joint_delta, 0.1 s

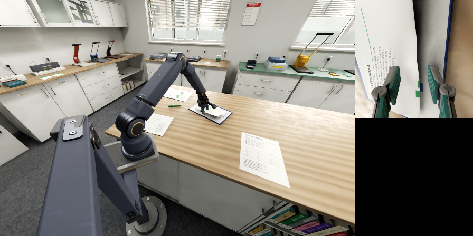R joints -30 53 -5 86 11 13 84, 648 257 43, 43 19 -88, -81 -35 -47, 38. Camera 143 -380 570, 30 73 -61, 92 -38 0

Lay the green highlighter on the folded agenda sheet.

R498478498521500501499501
